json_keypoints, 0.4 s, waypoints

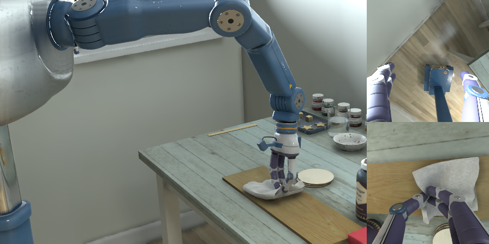R 287 -635 45, -20 3 -98, 71 70 -12, 0, tips 0 -7 146, 12 6 147, -12 5 147. L 659 225 329, 0 0 -100, 0 -100 0, 126, tips 0 75 145, 12 -74 147, -12 -74 147. Camera -1117 -874 759, 88 32 -34, 31 -95 -8
{"right": {"points": [311.0, -638.8, 162.9, 280.4, -642.2, 46.5, 294.5, -628.3, 44.0], "thumb": [0.0, -6.5, 146.2], "index": [11.5, 6.1, 147.1], "middle": [-11.5, 5.3, 147.0]}, "left": {"points": [659.1, 224.8, 449.0, 658.9, 151.9, 328.9, 658.7, 298.0, 329.1], "thumb": [0.0, 75.2, 145.4], "index": [11.5, -74.1, 146.5], "middle": [-11.5, -74.1, 146.5]}}

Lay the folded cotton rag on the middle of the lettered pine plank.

{"right": {"points": [291.5, -658.9, 156.4, 259.2, -663.1, 40.5, 273.3, -649.2, 37.8], "thumb": [0.0, 6.1, 140.1], "index": [11.5, -3.3, 143.2], "middle": [-11.5, -4.6, 142.8]}, "left": {"points": [659.3, 224.9, 448.9, 659.3, 152.1, 328.8, 659.1, 298.2, 329.0]}}
